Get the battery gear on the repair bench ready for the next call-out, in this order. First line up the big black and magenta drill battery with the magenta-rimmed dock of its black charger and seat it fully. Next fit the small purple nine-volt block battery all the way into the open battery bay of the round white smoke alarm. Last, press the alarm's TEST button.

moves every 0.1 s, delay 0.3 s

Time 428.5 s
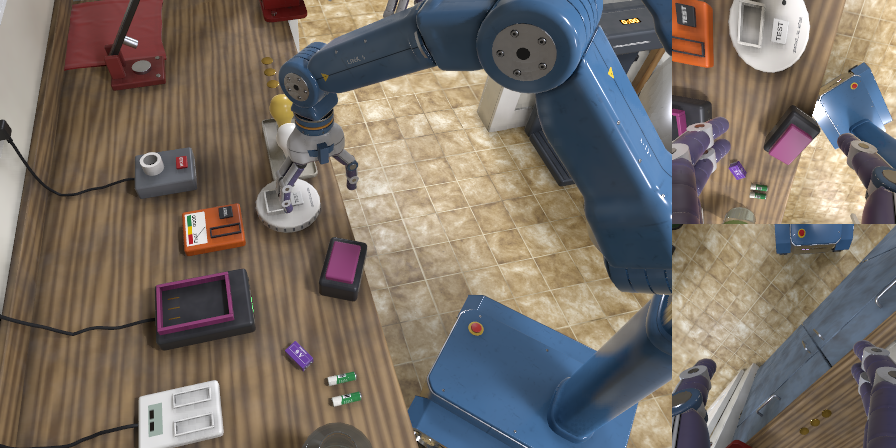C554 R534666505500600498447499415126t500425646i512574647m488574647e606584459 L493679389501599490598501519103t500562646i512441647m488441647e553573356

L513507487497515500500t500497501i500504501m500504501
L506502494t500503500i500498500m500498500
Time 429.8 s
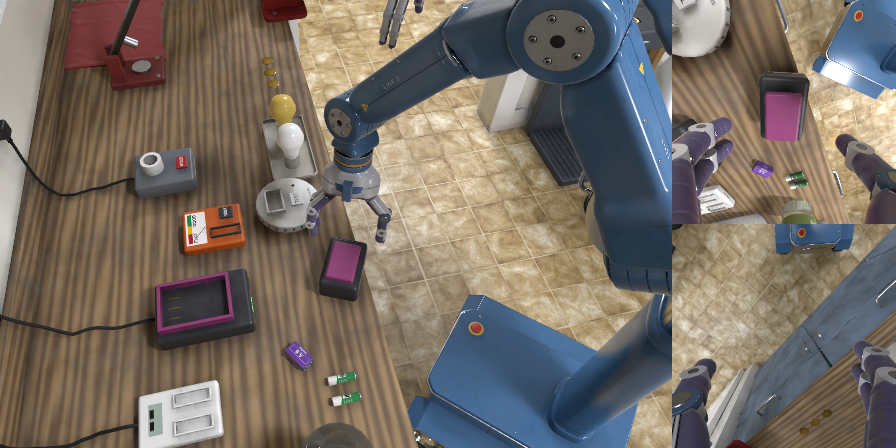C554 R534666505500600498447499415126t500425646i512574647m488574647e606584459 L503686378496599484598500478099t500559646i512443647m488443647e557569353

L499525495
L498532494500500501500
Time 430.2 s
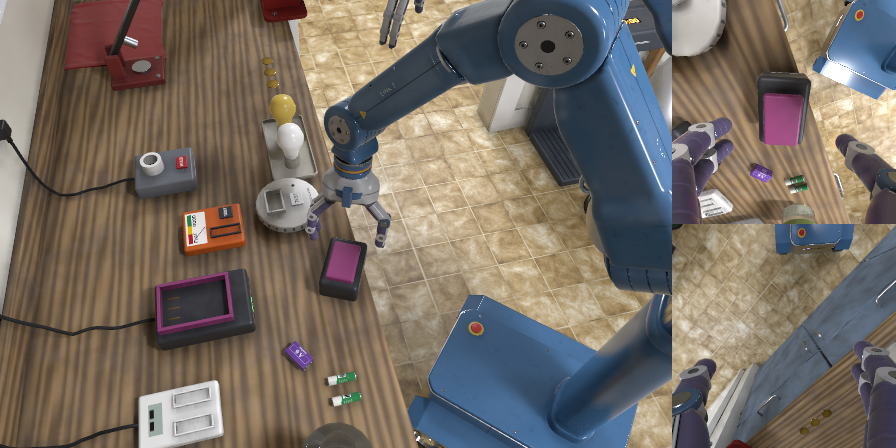C554 R535666505500600498447499415126t500425646i512574647m488574647e606584459 L502692377496599484598500478099t500559646i512443647m488443647e554572354

L502526497
L502518497
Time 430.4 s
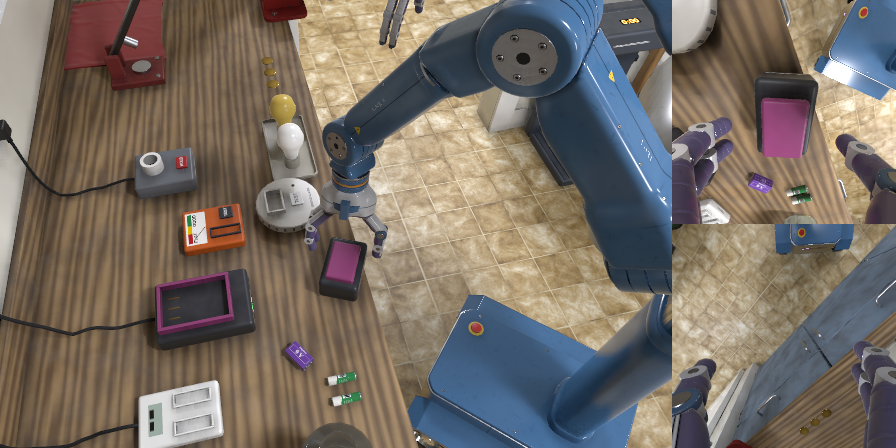C554 R534666505500600498447499415126t500425646i512574647m488574647e606584459 L502700376496599483598500478099t500559646i512443647m488443647e549576356

L501508498
hold
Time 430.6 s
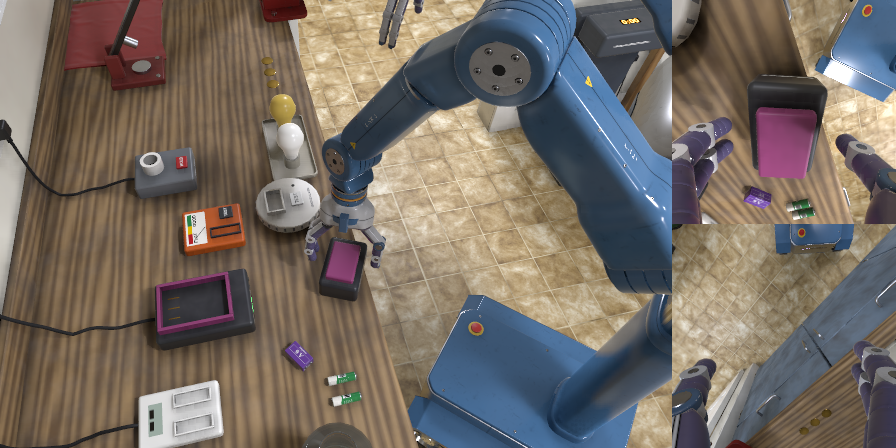C554 R534666505500600498447499415126t500425646i512574647m488574647e606584459 L502706376496599483598500478099t500559646i512443647m488443647e546580357

hold
L502499498
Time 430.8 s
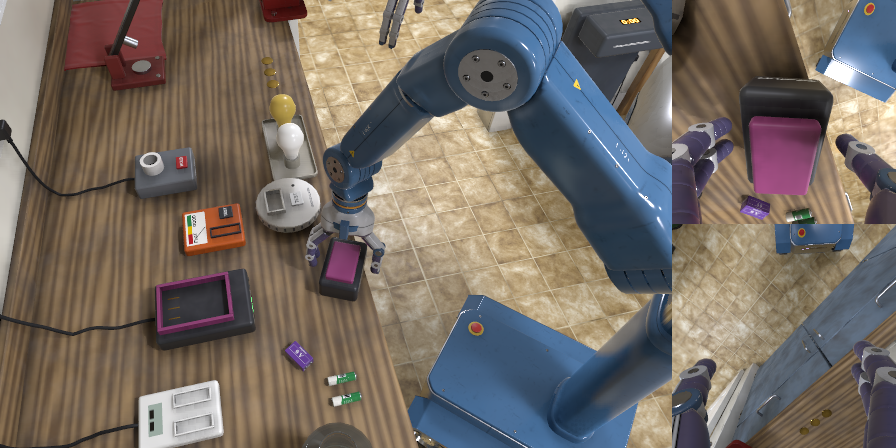C554 R534666505500600498447499415126t500425646i512574647m488574647e606584459 L502709376496599483598500478099t500559646i512443647m488443647e545582358

Lt500493500i500505500m500505500
Lt500487500i500511500m500511500
hold
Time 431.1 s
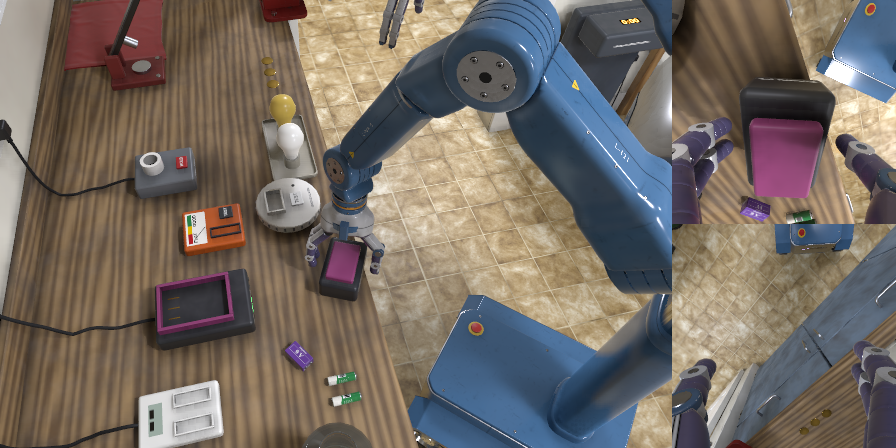C554 R534666505500600498447499415126t500425646i512574647m488574647e606584459 L502709376496599484598501478099t500559646i512443647m488443647e545582358

Lt500492500i500511500m500511500
Lt500496500i500511500m500511500
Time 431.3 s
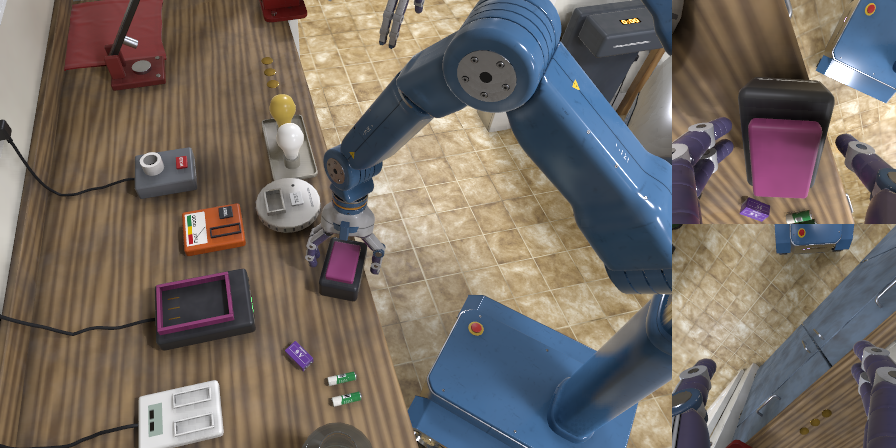C554 R534666505500600498447499415126t500425646i512574647m488574647e606584459 L502709376496599484598501478094t500556646i512445647m488445647e545582358

Lt500497500i500511500m500511500
Lt500495500i500499500m500499500
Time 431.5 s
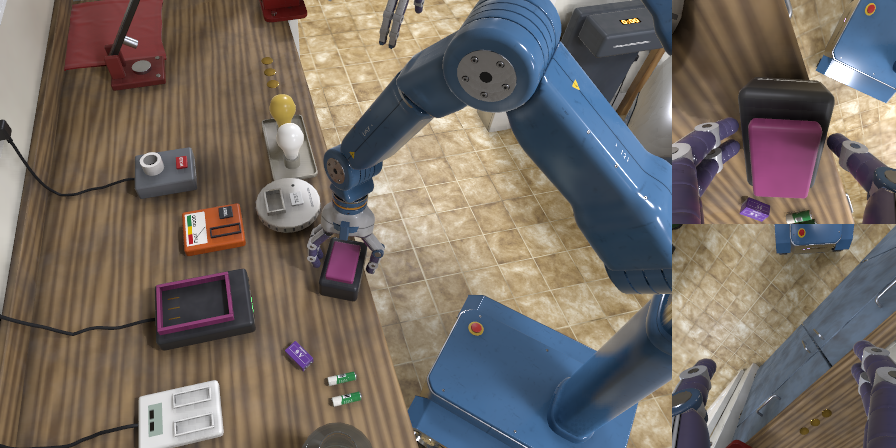C554 R534666505500600498447499415126t500425646i512574647m488574647e606584459 L502709376496599484598501478078t500547646i512452647m488452647e545582358

Lt500499500i500502499m500502499
Lt500489500i500509499m500509499
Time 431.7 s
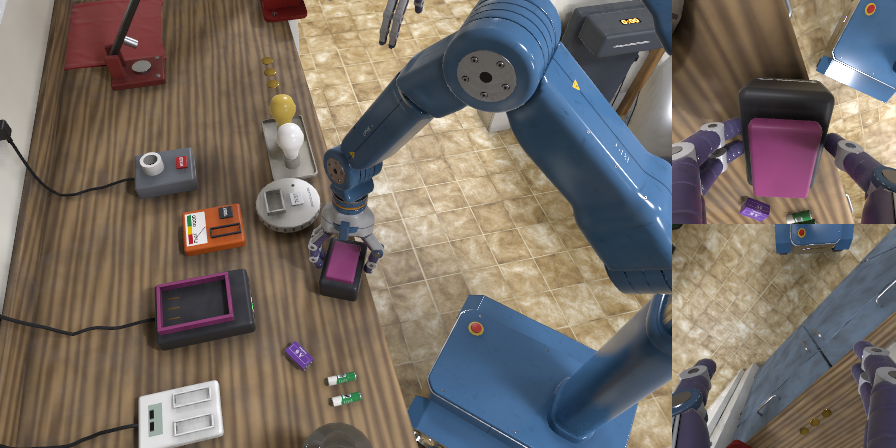C554 R534666505500600498447499415126t500425646i512574647m488574647e606584459 L502709376496599484598501478072t500546646i512457647m488457647e545582358

Lt500481498i500518498m500518498
L501498498500501500500t500478497i500518498m500519498
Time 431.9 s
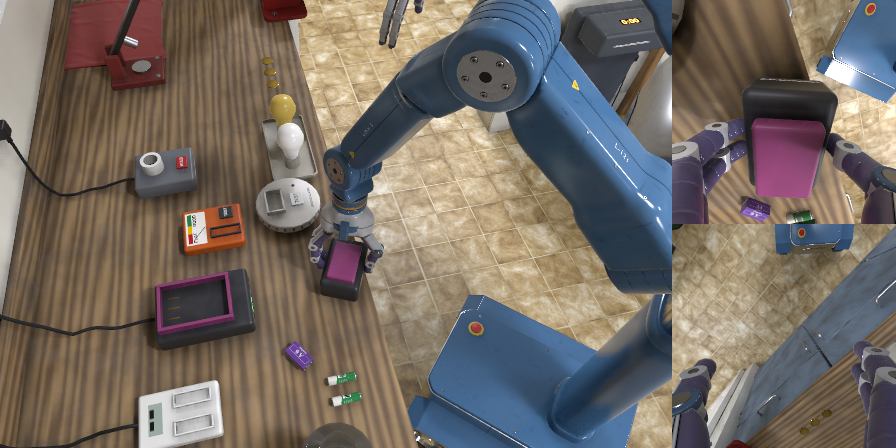C554 R534666505500600498447499415126t500425646i512574647m488574647e606584459 L502709376496599484598501478072t500546646i512457647m488457647e545582358

L501488498500502500500t500475495i500522496m500522496
L502476498500503501500t500474495
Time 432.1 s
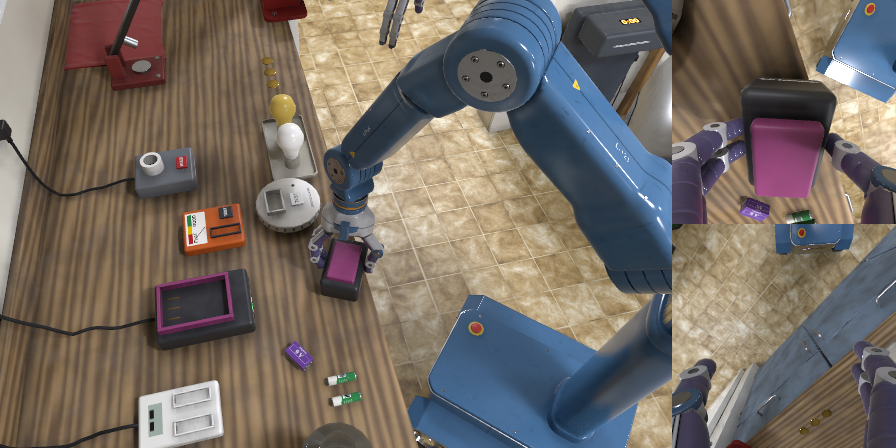C554 R534666505500600498447499415126t500425646i512574647m488574647e606584459 L502709376496599484598501478070t500545646i512458647m488458647e545582358

L500460497500506501500
L497449495500509500500
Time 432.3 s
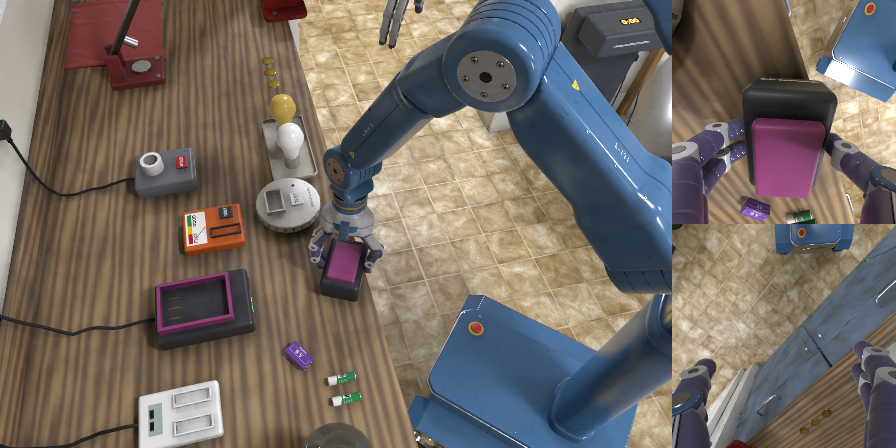C554 R534666505500600498447499415126t500425646i512574647m488574647e606584459 L502708376496599484597500477068t500545646i512460647m488459647e545581357

L484453491500514500500
L468464487499519500500
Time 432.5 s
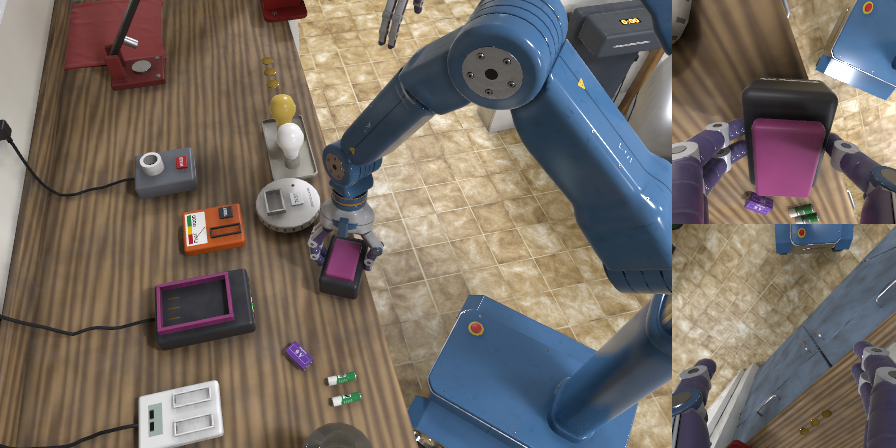C554 R534666505500600498447499415126t500425646i512574647m488574647e606584459 L502703376495599484597501474068t500545646i512460647m488460647e549576355

L456479484499522500500
L449490481499523500500
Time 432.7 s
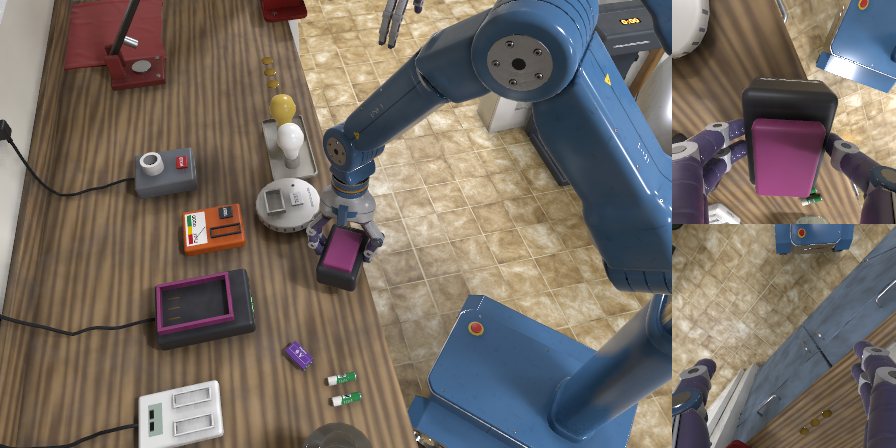C554 R534666505500600498447499415126t500425646i512574647m488574647e606584459 L500692375494599485594501466068t500545646i512460647m488460647e552571348

L449496480499522501500
L450496479499522501500
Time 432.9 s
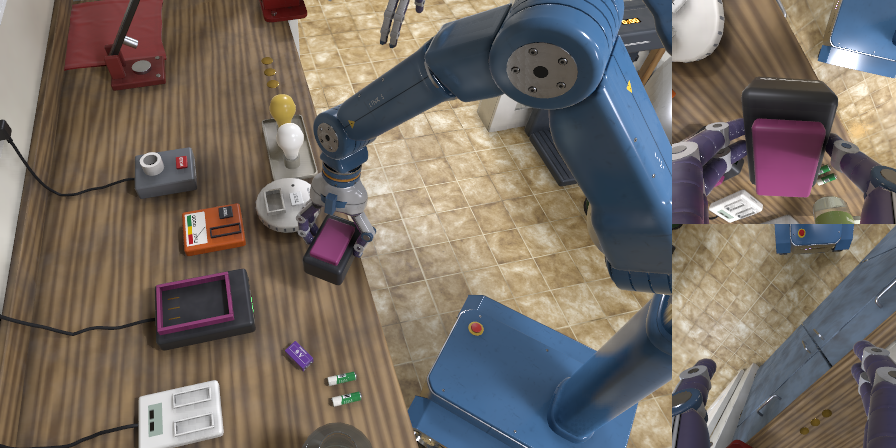C554 R535666505500600498447499415126t500425646i512574647m488574647e606584459 L492685372492599486588501452068t500545646i512460647m488460647e549572342

L452495479499523501500
L451496479499524501500
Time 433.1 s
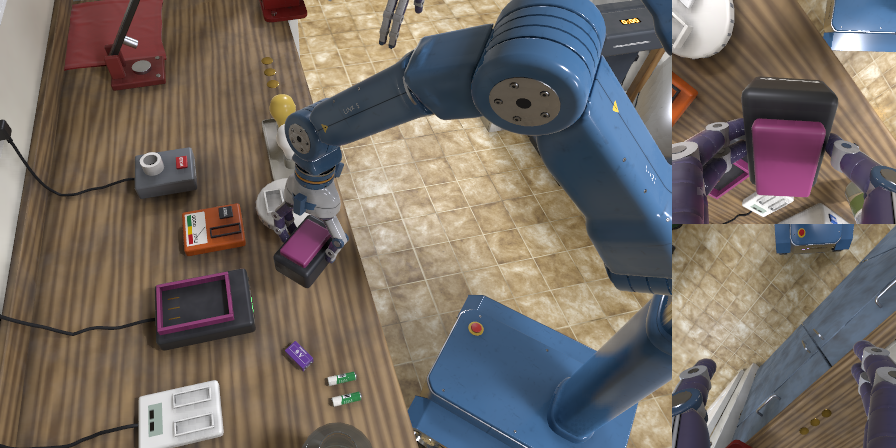C554 R534666505500600498447499415126t500425646i512574647m488574647e606584459 L480685368490599487578500437068t500545646i512460647m488460647e543577337

L450497479499523501500
L449499479500522501500
